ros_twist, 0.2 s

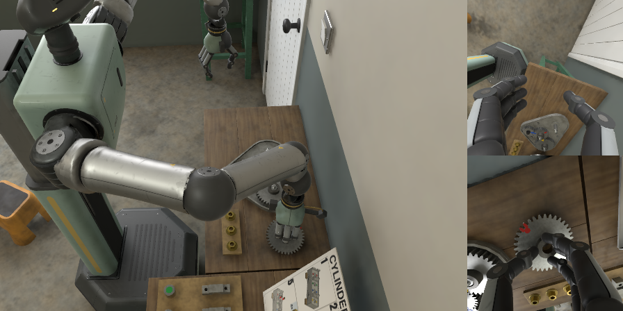R 591 -229 48, -1 -6 -100, -21 -98 7, 25, tips 0 -19 143, 23 3 145, 0 23 146, -23 10 148. L 400 339 192, 0 0 -100, 95 31 0, 60, tips 0 40 145, 23 -38 147, 0 -38 147, -23 -38 147. Base. Camera 432 -778 1093, 1 62 -78, 100 -2 -1

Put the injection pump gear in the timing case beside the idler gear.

right_twist: {linear: {x: 0.000, y: 0.004, z: -0.023}, angular: {x: 0.00, y: 0.00, z: 0.00}}
right_gripper: {position: 0.000}
right_thumb: {thumb_x: 0.000, thumb_y: 0.000, thumb_z: 0.000}
right_index: {index_x: 0.000, index_y: 0.000, index_z: 0.000}
right_middle: {middle_x: 0.000, middle_y: 0.000, middle_z: 0.000}
right_ring: {ring_x: 0.000, ring_y: 0.000, ring_z: 0.000}
left_twist: {linear: {x: -0.001, y: 0.002, z: 0.000}, angular: {x: 0.00, y: 0.00, z: 0.00}}
left_gripper: {position: 0.059}
left_thumb: {thumb_x: 0.000, thumb_y: 0.000, thumb_z: 0.000}
left_index: {index_x: 0.000, index_y: 0.000, index_z: 0.000}
left_middle: {middle_x: 0.000, middle_y: 0.000, middle_z: 0.000}
left_ring: {ring_x: 0.000, ring_y: 0.000, ring_z: 0.000}
cmd_vel: {linear: {x: 0.000, y: 0.000}, angular: {z: 0.00}}
